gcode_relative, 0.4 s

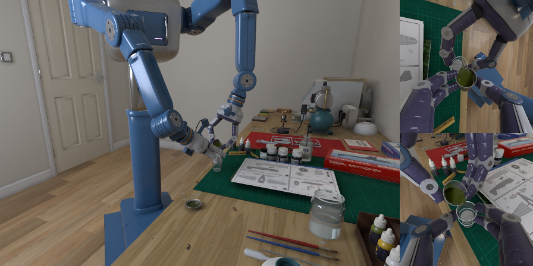R 486 155 799, -21 77 -60, 96 26 0, 26, tips 0 -21 144, 12 23 146, -12 21 145. L 460 177 835, -4 -39 -92, -68 -66 31, 27, tips 0 22 145, 12 -23 146, -12 -21 145. Camera 1170 -185 1086, -89 37 -26, 38 93 0

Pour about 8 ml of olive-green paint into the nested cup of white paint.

T1 G91 G1 X0.0 Y0.0 Z0.0 A0.0 B0.0 C0.0 S11.0
T2 G91 G1 X1.3 Y0.6 Z0.5 A2.2 B3.7 C0.4 S11.8
